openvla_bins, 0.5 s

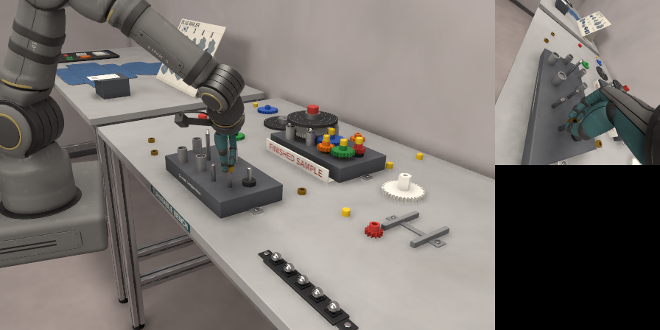R -44 -1 927, 0 92 40, 12 -39 91, 10, tips 13 27 104, 18 46 105, 4 52 105. Base. Camera 457, 0 -92 -40

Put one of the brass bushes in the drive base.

128 135 131 128 127 129 0 128 128 128 128 128 128 128 128 128 128 128 128
